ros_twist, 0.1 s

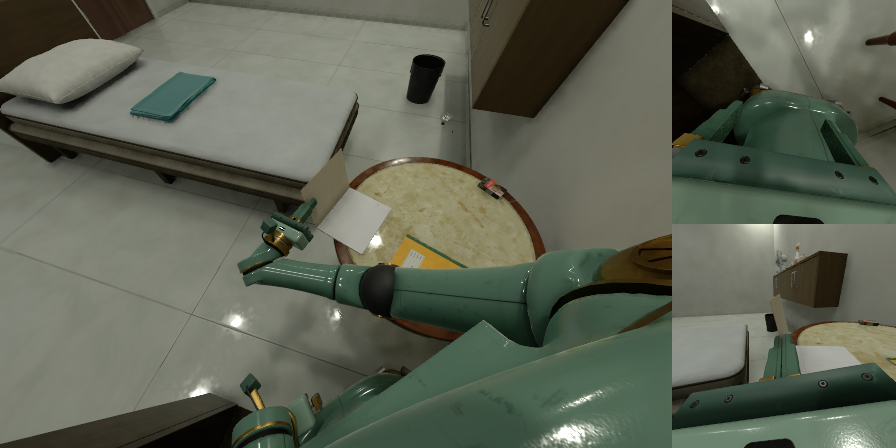R 626 -151 591, 48 -87 7, -86 -46 23, 0. L 240 91 451, -1 0 -100, 0 -100 0, 110. Camera 281 -39 1064, 46 -25 -85, -48 -88 0

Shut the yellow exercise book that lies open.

right_twist: {linear: {x: -0.058, y: 0.006, z: 0.008}, angular: {x: 0.32, y: -0.63, z: -0.10}}
right_gripper: {position: 0.000}
left_twist: {linear: {x: 0.000, y: 0.000, z: 0.000}, angular: {x: 0.00, y: 0.00, z: 0.00}}
left_gripper: {position: 0.110}
